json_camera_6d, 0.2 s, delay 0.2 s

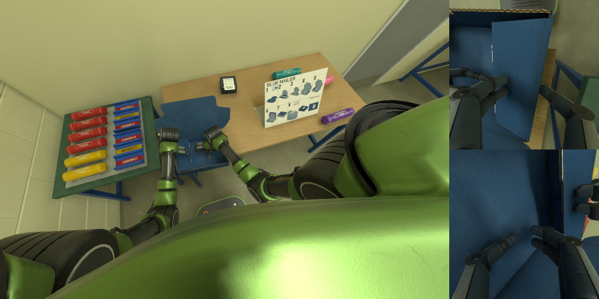R -158 5 944, -68 27 68, -73 -30 -62, 20, tips 0 -19 145, 12 18 146, -12 18 146. L -262 37 875, 22 35 91, -95 29 12, 50, tips 0 33 145, 12 -35 146, -12 -34 146. Base. Camera 893, 0 -41 -91
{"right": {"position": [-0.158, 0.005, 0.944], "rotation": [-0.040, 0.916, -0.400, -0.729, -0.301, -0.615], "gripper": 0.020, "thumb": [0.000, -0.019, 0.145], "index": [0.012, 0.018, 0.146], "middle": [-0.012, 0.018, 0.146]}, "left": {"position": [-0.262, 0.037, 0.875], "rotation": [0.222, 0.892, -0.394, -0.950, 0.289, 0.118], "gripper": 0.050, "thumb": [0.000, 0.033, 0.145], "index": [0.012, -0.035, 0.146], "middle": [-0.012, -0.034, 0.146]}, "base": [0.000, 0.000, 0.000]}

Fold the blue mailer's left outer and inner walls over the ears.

{"right": {"position": [-0.156, 0.011, 0.954], "rotation": [-0.040, 0.914, -0.404, -0.733, -0.302, -0.609], "gripper": 0.051, "thumb": [0.000, -0.050, 0.149], "index": [0.012, 0.019, 0.146], "middle": [-0.012, 0.018, 0.146]}, "left": {"position": [-0.262, 0.041, 0.886], "rotation": [0.220, 0.893, -0.393, -0.975, 0.196, -0.102], "gripper": 0.030, "thumb": [0.000, 0.024, 0.144], "index": [0.012, -0.027, 0.145], "middle": [-0.012, -0.025, 0.146]}, "base": [0.000, 0.000, 0.000]}
